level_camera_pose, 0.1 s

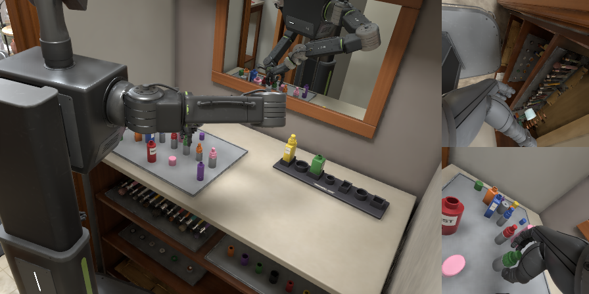R -69 733 1125, 0 100 0, -39 0 92, 40, tips 13 13 104, 20 66 105, 5 65 105, -8 34 55, -18 33 50. L -426 907 941, 90 -22 37, -25 -97 3, 81, tips 13 10 103, 18 -89 104, 3 -90 105, -11 -90 102, -24 -88 86. Base. Camera 1621, 4 56 83, 100 -8 0
R483683531500600500461500592040t500500500i500500500m500500500r500500500l500500500 L393727485590478537475403503081t500500500i500500500m500500500r500500500l500500500 B500500500

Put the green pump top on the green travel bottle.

R483684531500600500461500592040i500499500
